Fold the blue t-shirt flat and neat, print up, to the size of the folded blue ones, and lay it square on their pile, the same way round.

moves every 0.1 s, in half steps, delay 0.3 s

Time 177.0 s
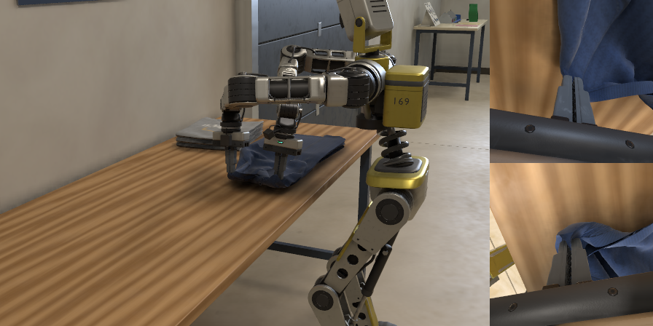C517 R525654713486598487410493544003e541570786 L488654731499598481591493458002e500577674

L498504496
hold
hold
hold
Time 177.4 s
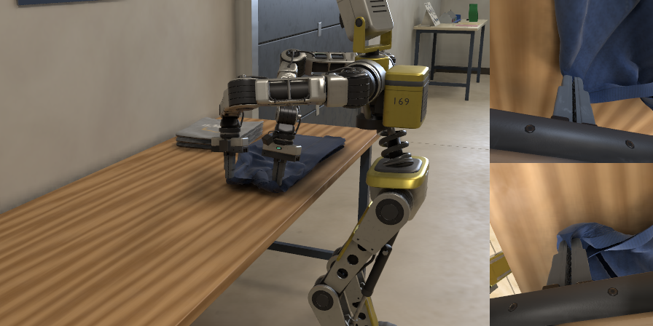C517 R524657711486598486410493544003e541573784 L487657729499598480591493459002e500578673

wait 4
R500500500500500500515 L500500500500500500514
R500500500500500500512
R500500500500500500512 L500500500500500500515
hold
hold
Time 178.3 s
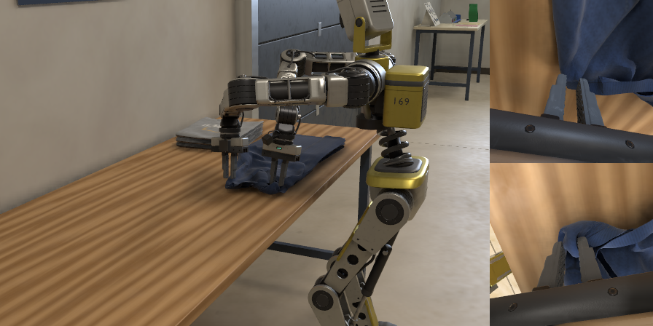C517 R524657711486598486410493544018e541573784 L487657728498598480591493458016e500578673

hold
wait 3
R499488498502500499510 L498492501500500500510
R498476496 L498484501
R498468496504500498500 L497478499502500499500
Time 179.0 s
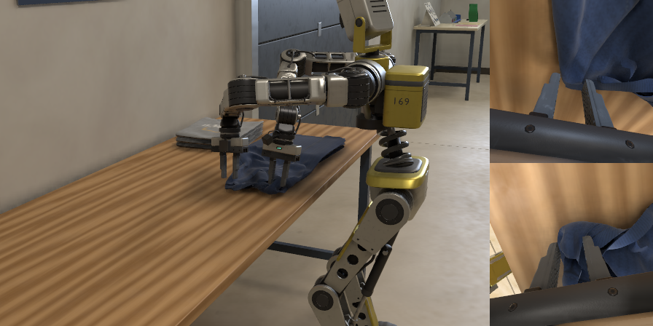C517 R524657711486598486410493544030e541573784 L487657728498598480591493458030e500578673

R499468498 L499476498
R499466498504500498500 L497474499502500499500
R499464498504498498500 L497470499504500498500
R499462498504498498500 L498468496
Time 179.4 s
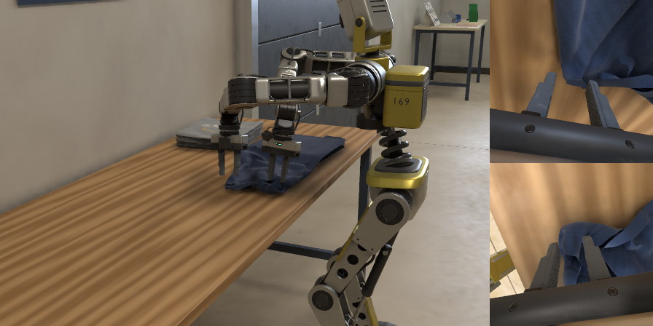C517 R524653710486598487410493544030e541571783 L487655728499598480591493458040e500577672

R502460499504500498520 L498468496502498499520
R505456511505500498500 L498466496504498498500
R511454524506500495500 L497464493504500500500
R519448542506500493500 L498462486506500499500
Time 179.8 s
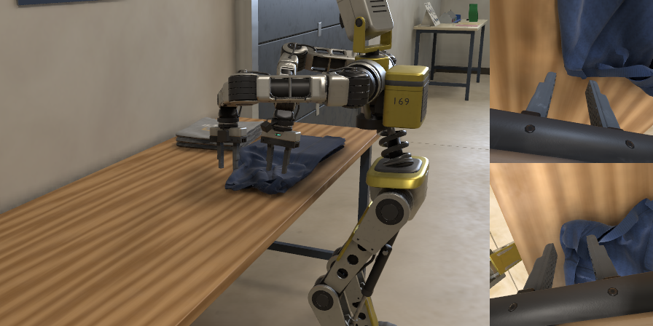C517 R524645710488599489410493543040e541567783 L487648728499598482591493458040e500574670

R527446560505500491500 L499460478508500499500
R535446578507500490500 L499458468509500500500
R540446589507500492500 L500458456509500500500
R543452597507500492500 L502460446509500500500
